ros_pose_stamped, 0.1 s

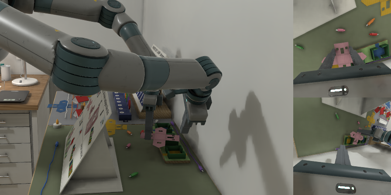R 694 -238 1001, 2 57 -82, 3 82 57, 0. L 636 43 869, 0 0 -100, 25 97 0, 57. Base. Camera 393 -1230 1412, 17 94 -29, 99 -16 5
right_pose: {position: {x: 0.6944, y: -0.2379, z: 1.0011}, orientation: {x: 0.017, y: 0.954, z: 0.300, w: 0.007}}
right_gripper: {position: 0.0000}
left_pose: {position: {x: 0.6355, y: 0.0426, z: 0.8694}, orientation: {x: -0.124, y: -0.992, z: 0.001, w: 0.001}}
left_gripper: {position: 0.0569}
base: {forward: 0.0000, left: 0.0000, turn_left: 0.000}

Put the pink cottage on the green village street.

right_pose: {position: {x: 0.6944, y: -0.2380, z: 1.0011}, orientation: {x: 0.017, y: 0.954, z: 0.300, w: 0.007}}
left_pose: {position: {x: 0.6586, y: 0.0654, z: 0.8649}, orientation: {x: -0.065, y: -0.998, z: 0.000, w: 0.002}}
left_gripper: {position: 0.0541}
base: {forward: 0.0000, left: -0.0001, turn_left: 0.000}
